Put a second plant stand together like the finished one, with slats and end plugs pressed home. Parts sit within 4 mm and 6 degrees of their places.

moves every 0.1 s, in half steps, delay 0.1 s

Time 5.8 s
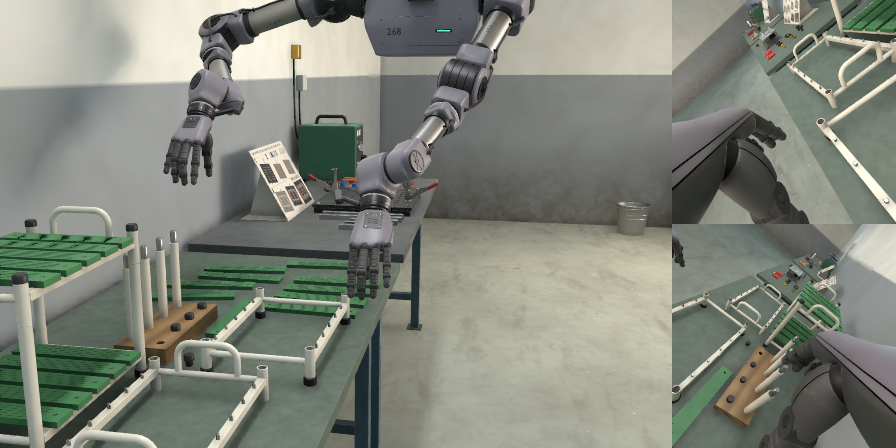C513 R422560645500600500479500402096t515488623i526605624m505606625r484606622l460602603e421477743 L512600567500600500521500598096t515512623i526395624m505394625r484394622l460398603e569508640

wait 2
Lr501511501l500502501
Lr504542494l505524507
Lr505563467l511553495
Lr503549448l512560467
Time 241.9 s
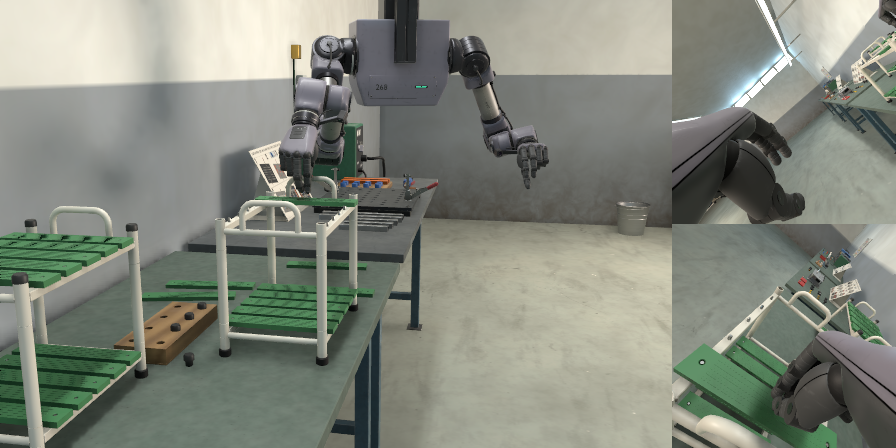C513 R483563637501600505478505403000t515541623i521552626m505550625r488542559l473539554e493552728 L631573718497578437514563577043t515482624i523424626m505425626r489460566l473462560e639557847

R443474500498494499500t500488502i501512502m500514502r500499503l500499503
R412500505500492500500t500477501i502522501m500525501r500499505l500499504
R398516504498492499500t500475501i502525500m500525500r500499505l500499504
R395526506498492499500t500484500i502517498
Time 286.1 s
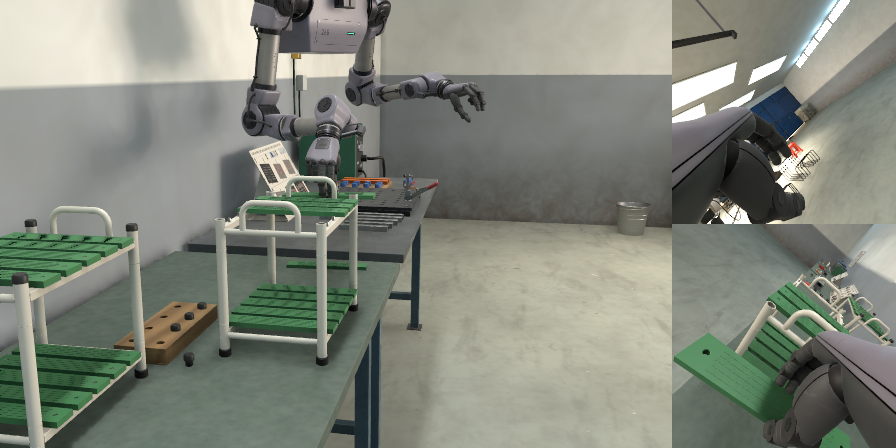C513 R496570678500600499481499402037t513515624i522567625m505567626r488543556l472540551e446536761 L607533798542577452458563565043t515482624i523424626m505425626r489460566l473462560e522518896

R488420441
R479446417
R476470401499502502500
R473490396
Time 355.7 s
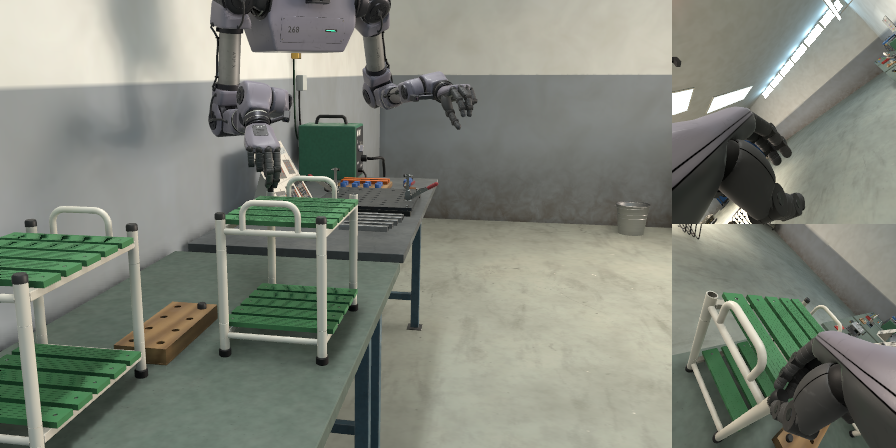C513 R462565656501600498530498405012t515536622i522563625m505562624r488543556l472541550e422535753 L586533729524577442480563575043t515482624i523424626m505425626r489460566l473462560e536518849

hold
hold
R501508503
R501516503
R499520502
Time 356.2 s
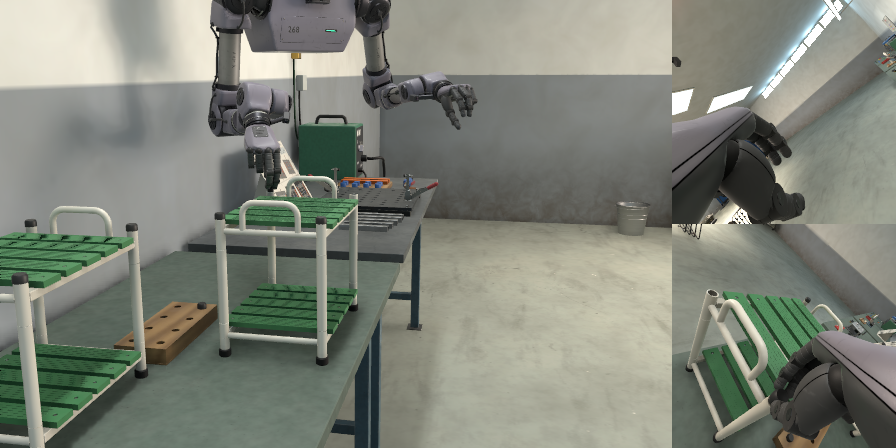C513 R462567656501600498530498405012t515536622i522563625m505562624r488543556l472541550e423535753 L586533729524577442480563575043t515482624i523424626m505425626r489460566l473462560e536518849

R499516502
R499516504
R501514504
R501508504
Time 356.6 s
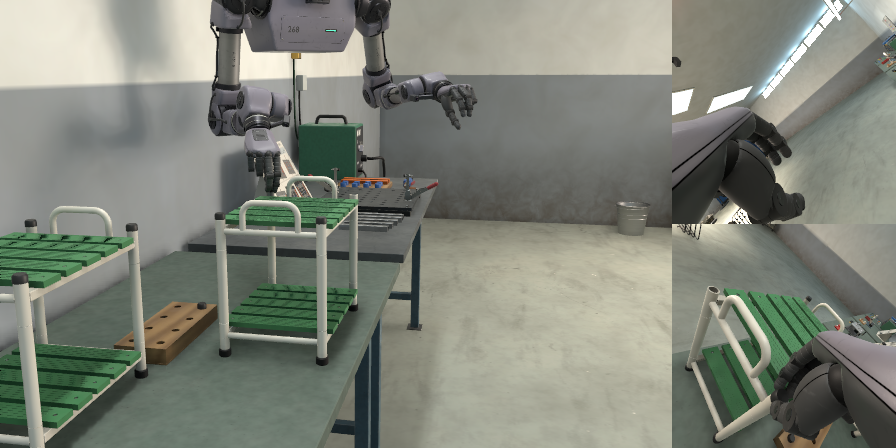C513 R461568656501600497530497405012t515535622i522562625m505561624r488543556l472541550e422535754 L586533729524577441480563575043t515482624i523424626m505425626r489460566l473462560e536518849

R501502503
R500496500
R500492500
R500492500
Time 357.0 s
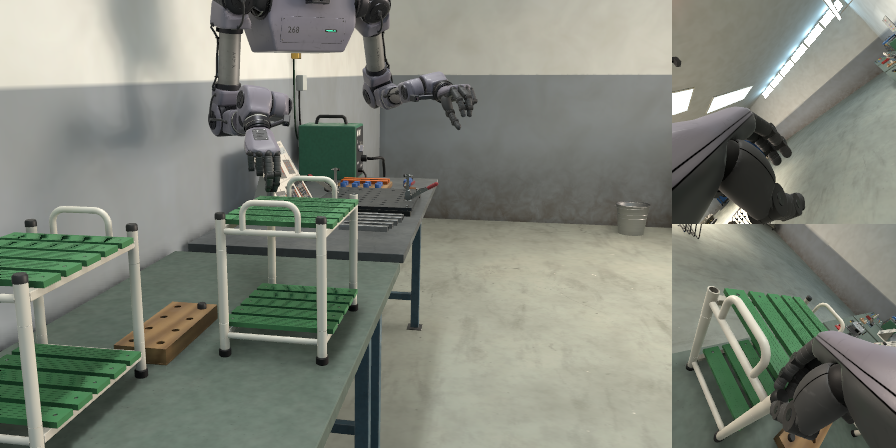C513 R461567656501600498530498405012t515535622i522562625m505562624r488543556l472541550e422535753 L586533729524577442480563575043t515482624i523424626m505425626r489460566l473462560e536518849

hold
hold
R501498498t503524490i499486494m500487493
R501502498t501508497i500495498m500495498
Rt500499500i500501500m500501500
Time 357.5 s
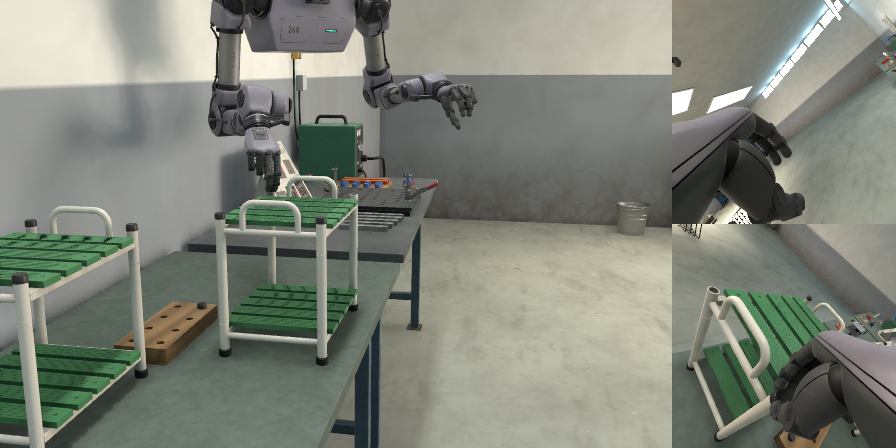C513 R462567656501600498530498405013t515534623i522562625m505561624r488543556l472541550e422535753 L586533729524577442480563575043t515482624i523424626m505425626r489460566l473462560e536518849

hold
Ri500501500m500501500
R500496500t500500499m500501500
R493480496499498502500t500498500i500503500m500503500
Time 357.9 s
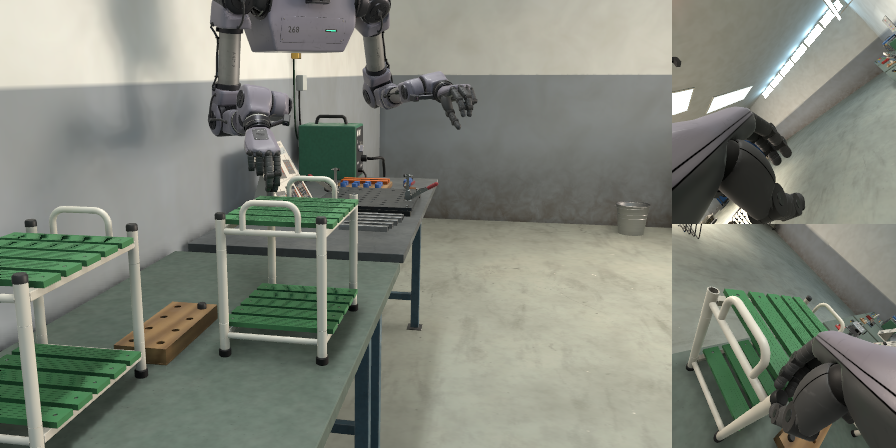C513 R462567656501600498530498405017t515533623i522565625m505564625r488543556l472541550e422535753 L586533729524577442480563575043t515482624i523424626m505425626r489460566l473462560e536518849

R483466488500498506500t500496500i500504500m500504500
R456478469503494516500t500495501r500499503l500499502
R432502450505488525500t500495501i500501500r500499505l500499504
R423522447508480528500r500499505l500499504
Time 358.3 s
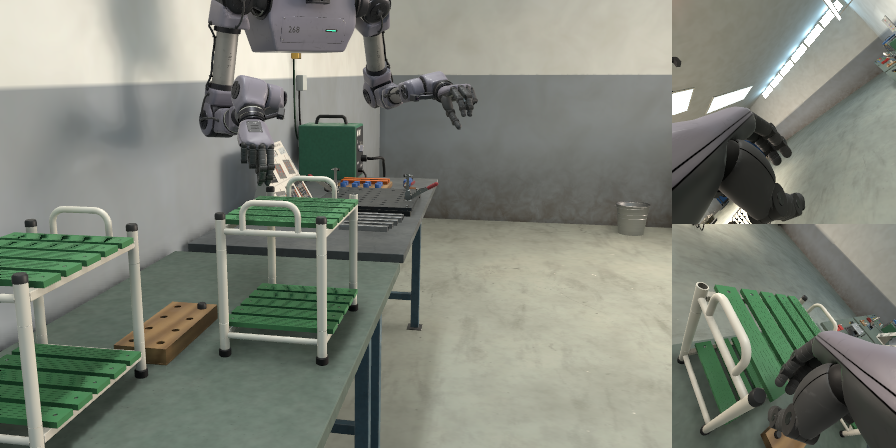C513 R453563650491600499535502406025t515528623i522568625m505568625r488542559l472540552e412535742 L586533729524577441480563575043t515482624i523424626m505425626r489460566l473462560e536518849

R426536455511476525500t500498501m500501501r500499505l500499505
R437550467513472519500r500499504l500499504
R449564477515470513500r500498504l500499504
R459578489515470505500l500499502
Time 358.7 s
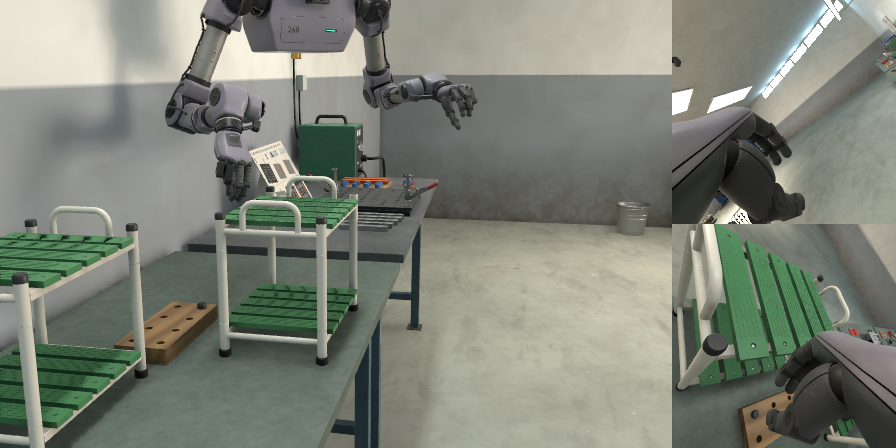C513 R438574642475597505552517416027t515526624i522568625m505569625r489541565l473538558e395529729 L586533729524577442480563575043t515482624i523424626m505425626r489460566l473462560e536518849

R466588500515470499500i500501500
R472598508514472490500l500499501
R480602510511478485500
R481606506505486478500
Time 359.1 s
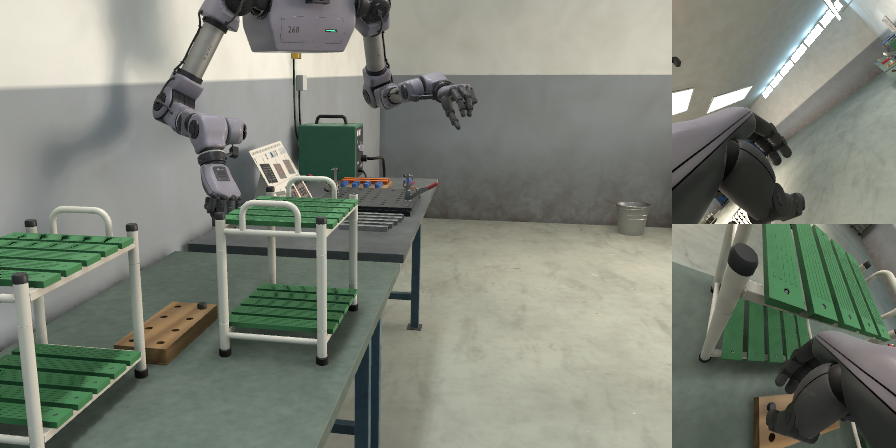C513 R433593643479597510568522430028t515526624i522569625m505569626r489540566l473537560e391526725 L586533729524577442480563575043t515482624i523424626m505425626r489460566l473462560e536518849

R484604497497496476500
R476590475492510479500
R474570451487522481500
R469538427486528485500
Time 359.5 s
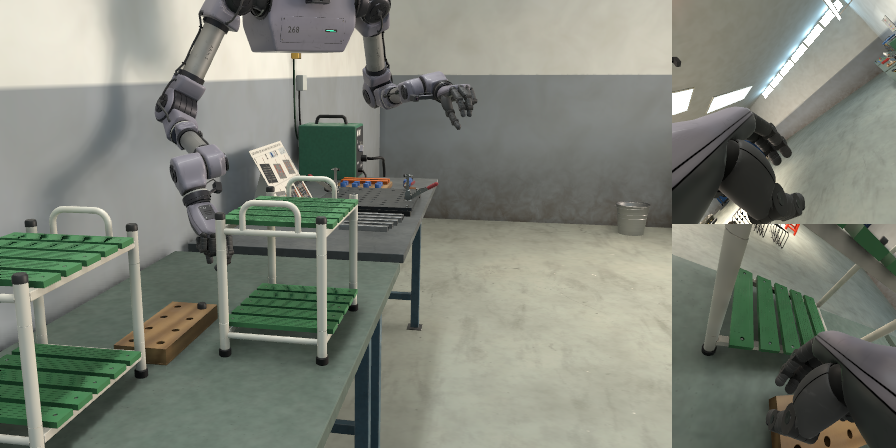C513 R429612638495600507567509426028t515526624i522569625m505569626r489540566l473537560e394527722 L586533729524577442480563575043t515482624i523424626m505425626r489460566l473462560e536518849

R468520418485530489500
R479520436489522494500
R490530465494512498500
R498524487
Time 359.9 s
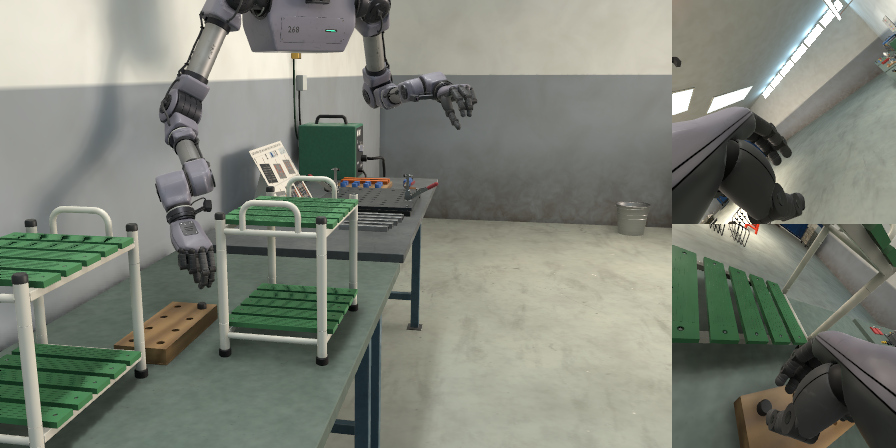C513 R424618625501600501555500416028t515526624i522569625m505569626r489540566l473537560e400528713 L586533729524577442480563575043t515482624i523424626m505425626r489460566l473462560e536518849

hold
hold
hold
R502518501
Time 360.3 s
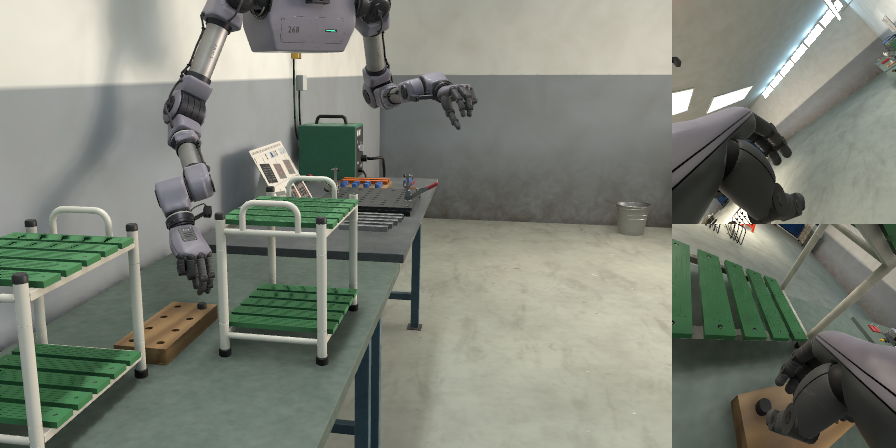C513 R424619625501600500555500416028t515526624i522569625m505569626r489540566l473537560e401528712 L586533729524577442480563575043t515482624i523424626m505425626r489460566l473462560e536518849

R502534501499500502500
R504536501
R502532501
R500528500
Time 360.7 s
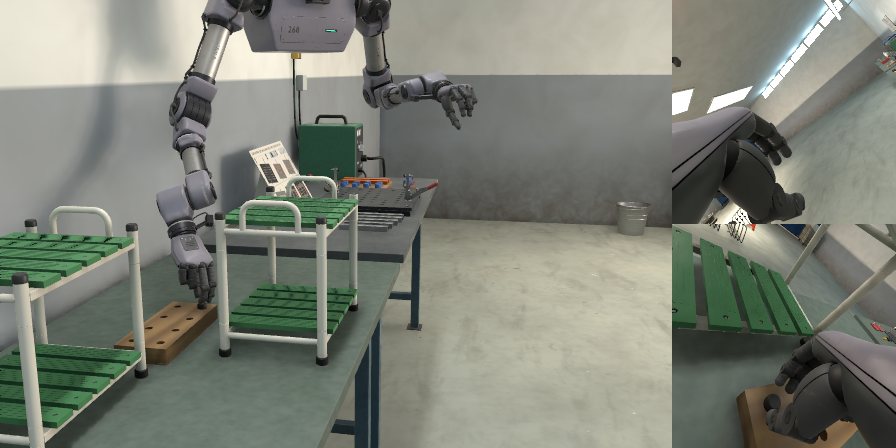C513 R424626625500600500555500416028t515526624i522569625m505569626r489540566l473537560e406529708 L586533729524577442480563575043t515482624i523424626m505425626r489460566l473462560e536518849

R502522501
R500512500
hold
Rt499504500i500498501m500496500
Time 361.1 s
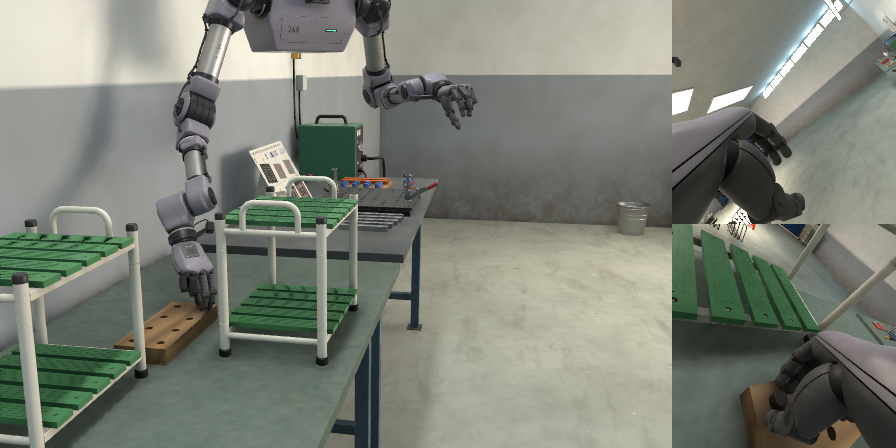C513 R424629625500600500555500416029t516525624i522569625m505568625r489540566l473537560e409529706 L586533729524577442480563575043t515482624i523424626m505425626r489460566l473462560e536518849

Rt499505500i500497501m500495500
Ri500496500m500495500
Rt500506500i499494500m500495500
Rt500505500i499494500m500495500
Rt500505500i499494500m500495500
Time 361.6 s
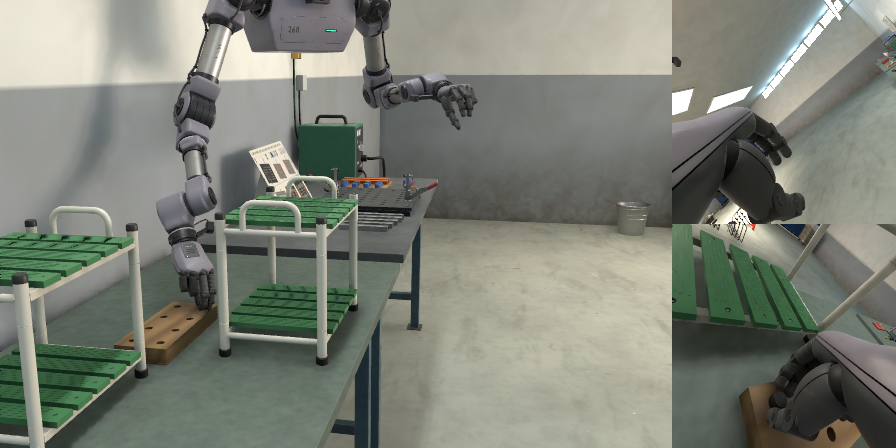C513 R424628624500600500554500416019t515529625i522564626m505562626r489540566l473537560e409529706 L586533729524577442480563575043t515482624i523424626m505425626r489460566l473462560e536518849

Rt500507500i499493500m500494500
Rt500502499i499493499m500499499
Rt500511497i500495498m500496498l500500499
Rt502528490i499488495m500489494r500501498l500500498
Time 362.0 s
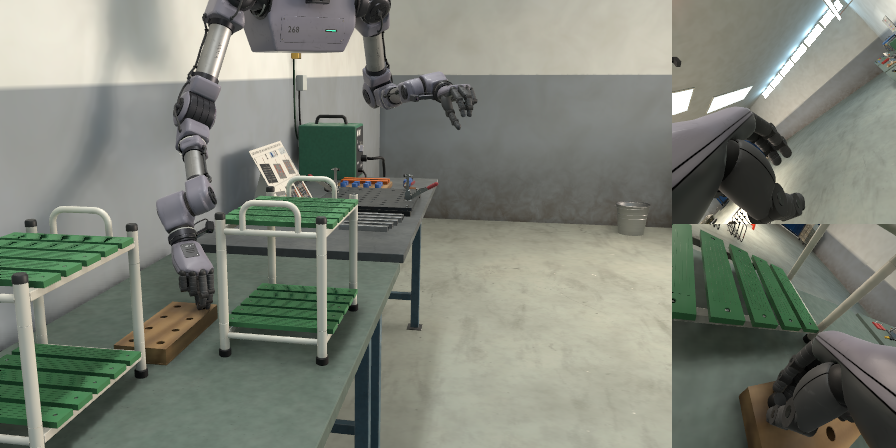C513 R424628624500600500555500416016t515528625i522560626m505559626r489540566l473537560e409529706 L586533729524577442480563575043t515482624i523424626m505425626r489460566l473462560e536518849

Rt505541481i499481492m500483491r500500497l500500497
Rt506542478i498479490m500481489r500500497
R501498504t506541479i498478490m500480489r500500497l500500497
R499482504r500500497
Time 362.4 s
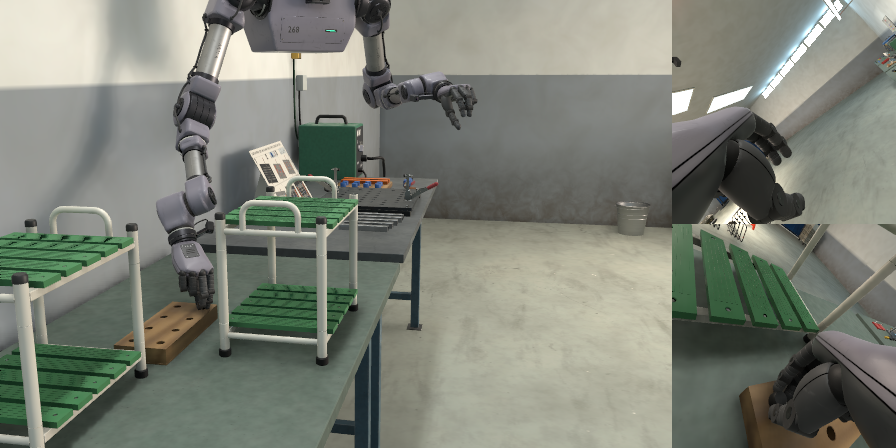C513 R424629624500600500555500416012t515532624i522560626m505558625r489540563l473537557e408529707 L586533729524577442480563575043t515482624i523424626m505425626r489460566l473462560e536518849

R499468502i498477490r500500497l500500498
R499466502r500501497l500501498
R502474501
Rr500501498l500501498
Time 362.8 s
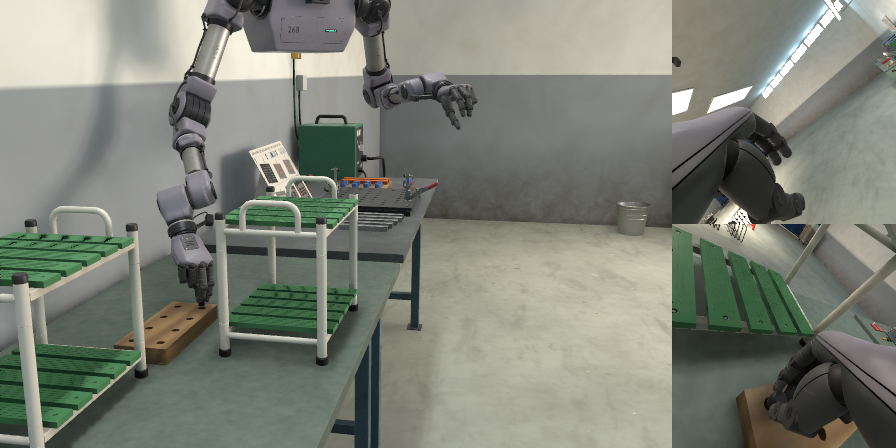C513 R424623625500600500555500416011t514533624i522560626m505558625r488541559l473538554e403529711 L586533729524577442480563575043t515482624i523424626m505425626r489460566l473462560e536518849

R500496500
Rr500501498l500501498
hold
hold
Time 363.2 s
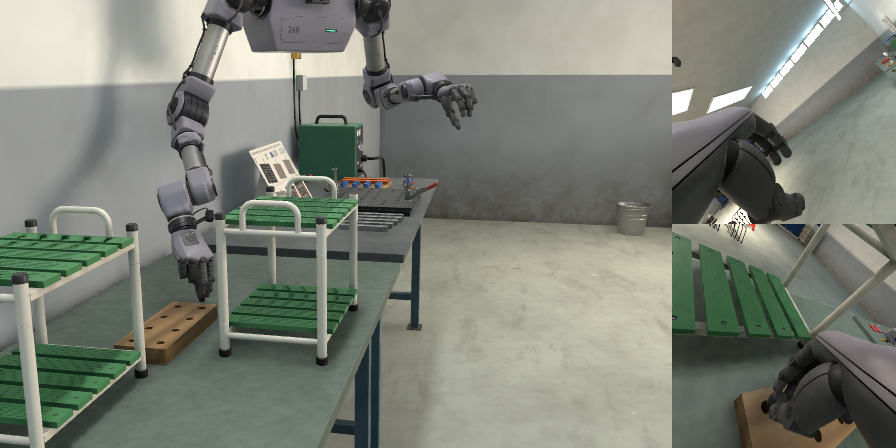C513 R424622625500600500555500416011t514533624i522560626m505558625r488542556l472539551e403529711 L586533729524577442480563575043t515482624i523424626m505425626r489460566l473462560e536518849

hold
R498500499
hold
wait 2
R505480510504494493500
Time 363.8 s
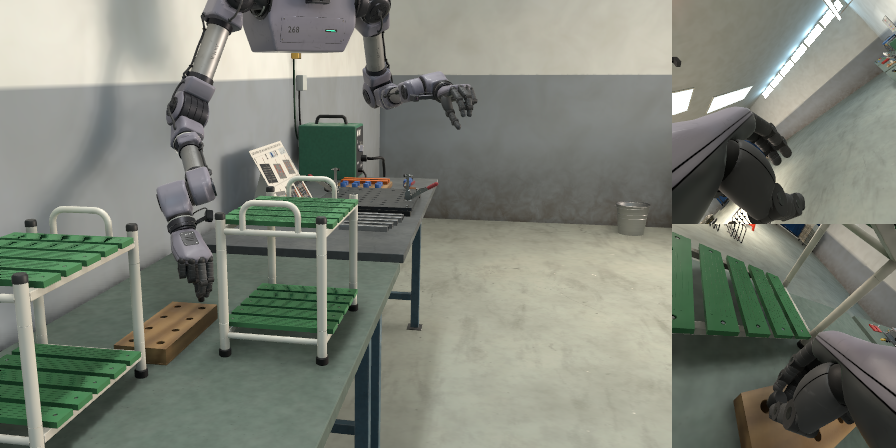C513 R424622625500600500555500416011t514533624i522560626m505558625r488542556l472539551e403529711 L586533729524577442480563575043t515482624i523424626m505425626r489460566l473462560e536518849

R510456520511488487500
R513434525514482488500
R520420521516476489500
R520406504515472494500
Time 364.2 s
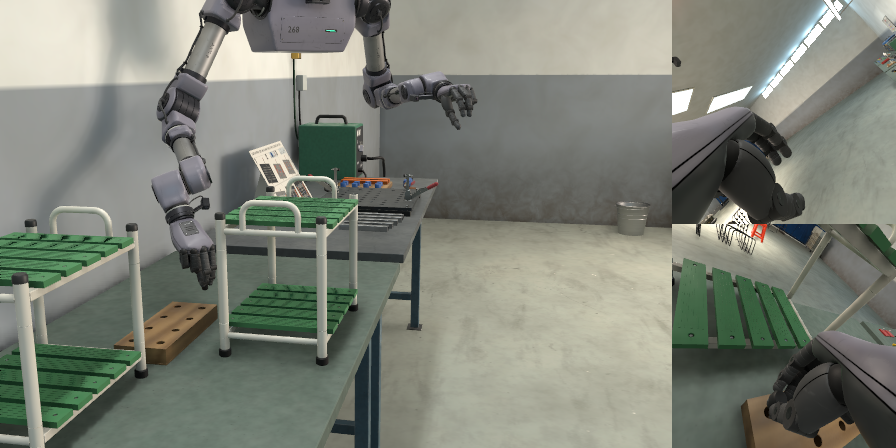C513 R427612629506600507562502422011t514533624i522560626m505558625r488542556l472539551e392524713 L586533729524577442480563575043t515482624i523424626m505425626r489460566l473462560e536518849

R516398484513468500500
R508398463508470507500
R500404448504474514500
R497406438502476520500
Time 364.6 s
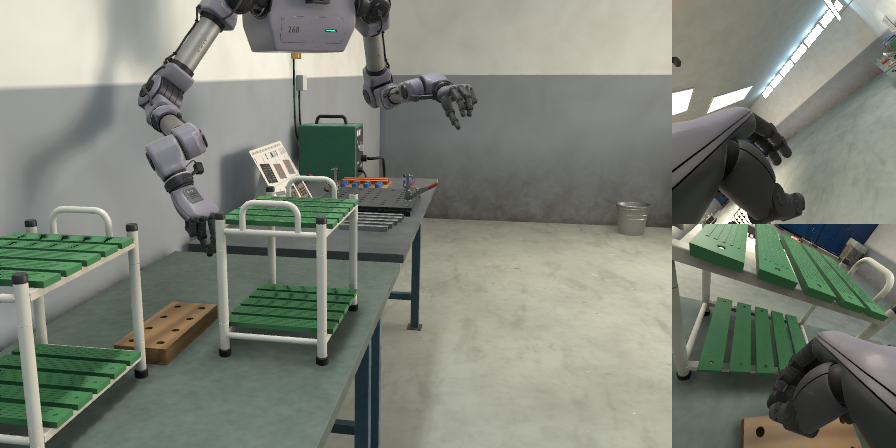C513 R429591625501599515577509437011t514533624i522560626m505558625r488542556l472539551e386517704 L586533729524577442480563575043t515482624i523424626m505425626r489460566l473462560e536518849

R497410434499478521500
R505416434498480520500
R519418437498478520500
R550428449498474518500
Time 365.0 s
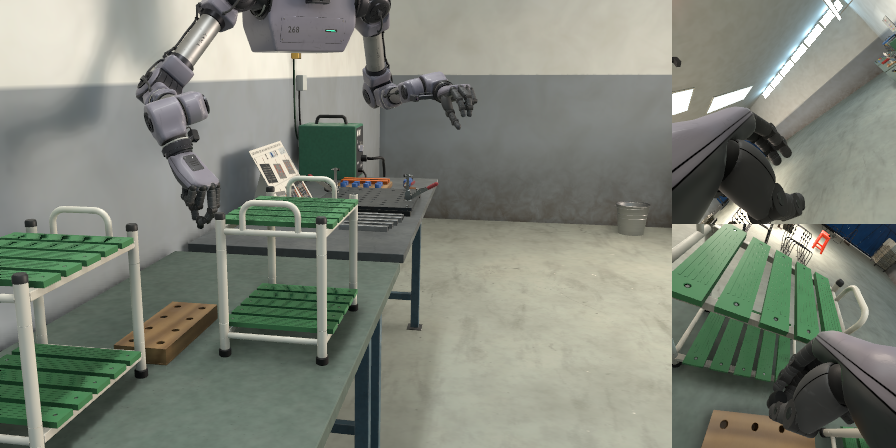C513 R428573611485598513584520449011t515533624i522560626m505558625r488542556l472539551e393514691 L586533729524577442480563575043t515482624i523424626m505425626r489460566l473462560e536518849

R579444471500470513500
R597466498500468506500
R604480515502468501500
R606492529503470497500
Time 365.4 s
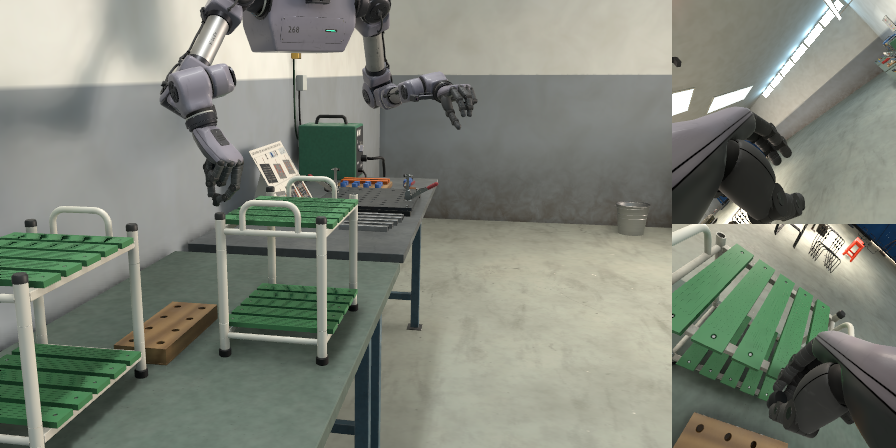C513 R445562607475597508591526469011t515533624i522560626m505558625r488542556l472539551e413518684 L586533729525577442480563575043t515482624i523424626m505425626r489460566l473462560e536519849

R603496534501472496500
R598498541501472492500t507540479i498476489m500479488r500501500l500501500
R598500547501472490500
R597500551504472489500
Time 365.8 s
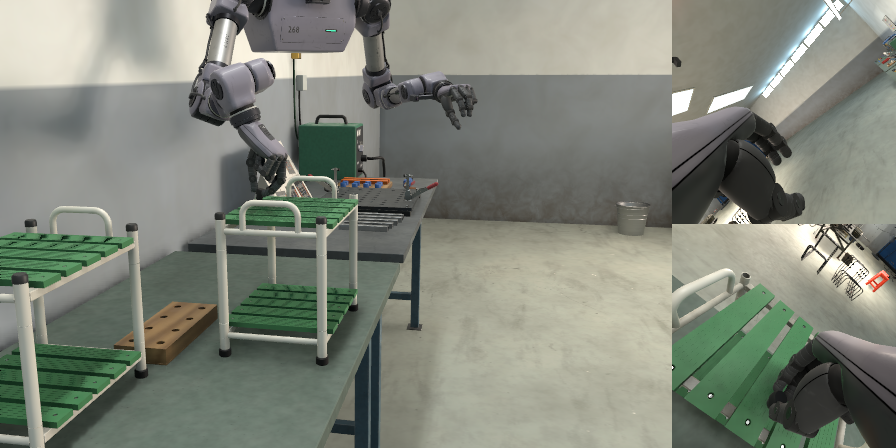C513 R466561614478598504597522489011t515533624i522560626m505558625r488543556l472540551e428522687 L586533729525577442480563575043t515482624i523424626m505425626r489460566l473462560e536518849

R594498552504474489500
R589496555502474488500
R589494561501474485500
R584494564501476484500
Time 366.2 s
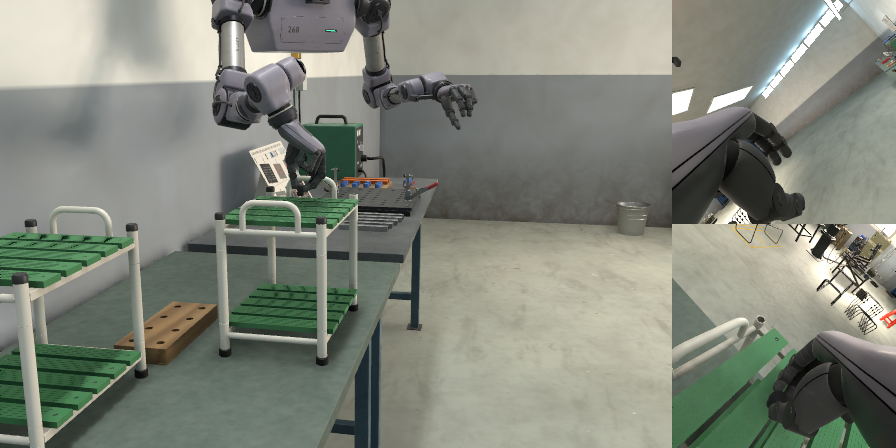C513 R487561626486599501599514509011t515533624i522560626m505558625r488543556l472540551e441526693 L586533729525577442480563575043t515482624i523424626m505425626r489460566l473462560e536518849

R584492565501478484500
R586492566502478482500
R579496562501478484500
R555514545501484490500
